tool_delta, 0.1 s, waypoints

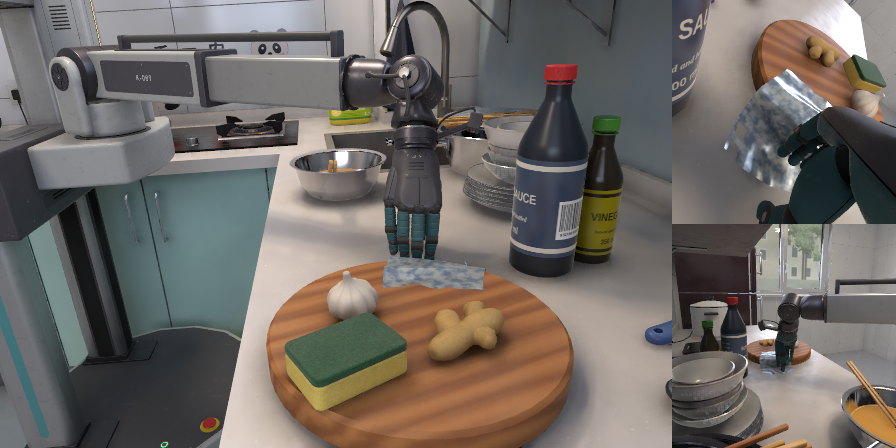R 112 289 641, 1 99 16, -14 16 -98, 50, tips 15 15 122, 21 80 123, 4 80 123, -12 81 120, -28 82 106. Camera 1141, -2 36 93, 100 6 0

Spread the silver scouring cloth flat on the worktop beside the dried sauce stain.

R502491505500500500501t500500500i500500500m500500500r500500500
